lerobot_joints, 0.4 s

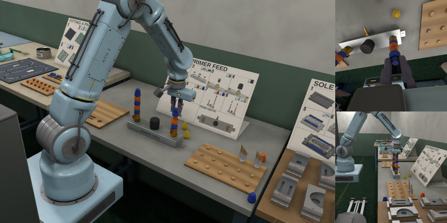R joints 14 25 3 113 -15 49 -22, 502 -89 166, 0 0 -100, -1 -100 0, 17. Torso joints 507. Base. Camera -341 -562 662, 76 45 -47, 54 -84 7
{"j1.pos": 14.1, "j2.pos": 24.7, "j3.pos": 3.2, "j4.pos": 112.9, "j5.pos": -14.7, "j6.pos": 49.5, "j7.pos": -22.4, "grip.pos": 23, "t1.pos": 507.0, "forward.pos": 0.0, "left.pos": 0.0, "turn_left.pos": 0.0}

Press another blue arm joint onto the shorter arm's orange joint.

{"j1.pos": 14.0, "j2.pos": 25.1, "j3.pos": 3.2, "j4.pos": 113.1, "j5.pos": -14.5, "j6.pos": 48.8, "j7.pos": -22.2, "grip.pos": 12, "t1.pos": 507.0, "forward.pos": 0.0, "left.pos": -0.1, "turn_left.pos": 0.0}
